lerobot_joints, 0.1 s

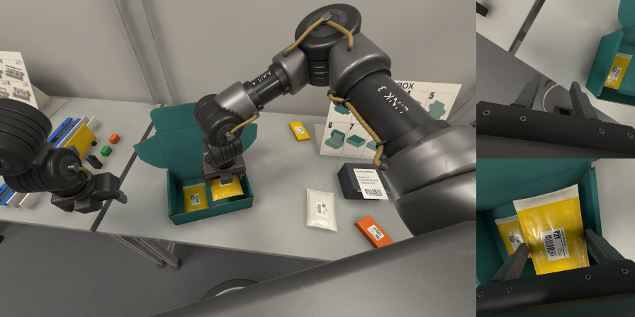R joints 99 5 -116 111 -67 -12 15, 464 -56 106, 20 0 -98, 0 -100 0, 94. L joints 110 36 -118 136 -69 -12 7, 427 248 171, 20 0 -98, 1 -100 0, 50. Torso joints 812. Head -14 52. Camera 122 -16 651, 60 -15 -79, -24 -97 0
{"right_j1.pos": 98.5, "right_j2.pos": 4.5, "right_j3.pos": -115.6, "right_j4.pos": 111.5, "right_j5.pos": -66.9, "right_j6.pos": -12.1, "right_j7.pos": 15.1, "right_grip.pos": 85, "left_j1.pos": 109.7, "left_j2.pos": 35.8, "left_j3.pos": -118.1, "left_j4.pos": 136.2, "left_j5.pos": -69.0, "left_j6.pos": -12.0, "left_j7.pos": 7.3, "left_grip.pos": 46, "t1.pos": 811.9, "pan.pos": -14.1, "tilt.pos": 52.1}

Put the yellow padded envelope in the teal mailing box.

{"right_j1.pos": 90.8, "right_j2.pos": 3.3, "right_j3.pos": -118.4, "right_j4.pos": 105.3, "right_j5.pos": -64.2, "right_j6.pos": -18.3, "right_j7.pos": 10.3, "right_grip.pos": 69, "left_j1.pos": 109.6, "left_j2.pos": 35.8, "left_j3.pos": -118.1, "left_j4.pos": 136.4, "left_j5.pos": -69.0, "left_j6.pos": -12.2, "left_j7.pos": 7.5, "left_grip.pos": 46, "t1.pos": 812.8, "pan.pos": -14.2, "tilt.pos": 52.1}
